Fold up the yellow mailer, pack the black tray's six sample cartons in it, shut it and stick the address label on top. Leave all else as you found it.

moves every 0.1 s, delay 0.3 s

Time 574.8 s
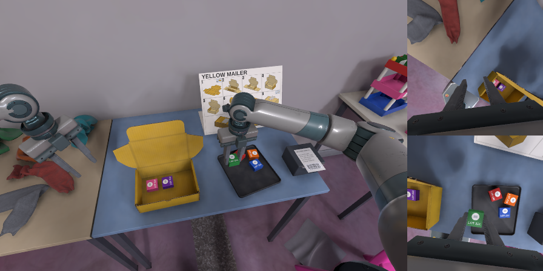C546 R523658364500600499597501526042e603596336 L406634339513599504552490585050e349540272

R423499487501500501500
R431504488
R444510490
R463523492
R480536495
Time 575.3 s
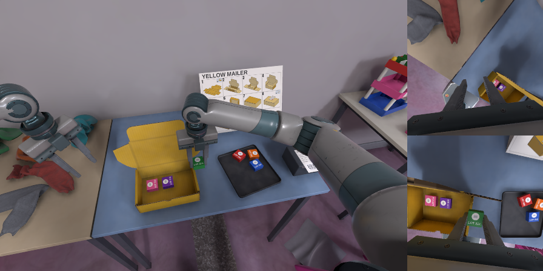C546 R489657358500600499597500524042e572600343 L406634339513599504552490585050e349539272

R492545497e491519490
R498547498e496518490
R500540499
R501531500
R501520501
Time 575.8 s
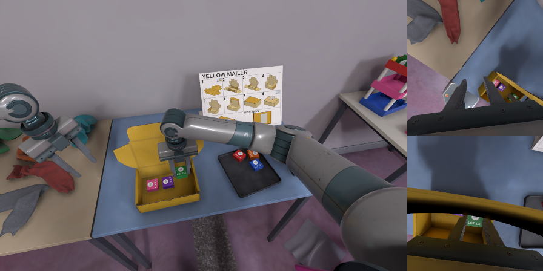C546 R479673356500600499597500524042e562607340 L406634339513599504552490585050e349539272

R501513501
hold
R501502499500500500514
R501500499500500500508
hold
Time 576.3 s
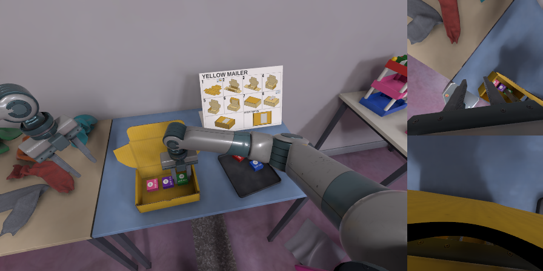C546 R479682357499600500597501524042e562611338 L406634339513599504552490585050e349539272

R501499500
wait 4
R502499499
hold
hold
R501491500
R501480500
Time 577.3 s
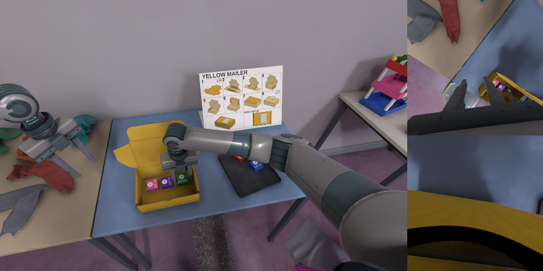C546 R479683357499600500597501524050e562611338 L406634339513599504552490585050e349539272

R500461500
R500448499
R505446500
R513453502500500500505
R529468505e524483507
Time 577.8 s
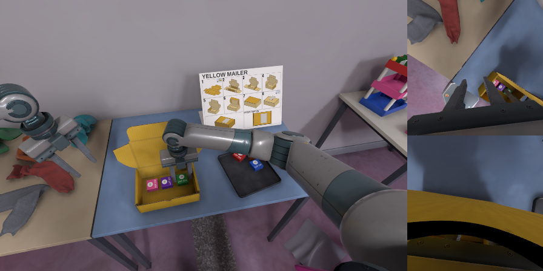C546 R479677357499600500597501524050e562609339 L406634339513599504552490585050e349539272

R545482507499500500508e539487502
R561492509e554490497
R570496511
R575498513
R575499515
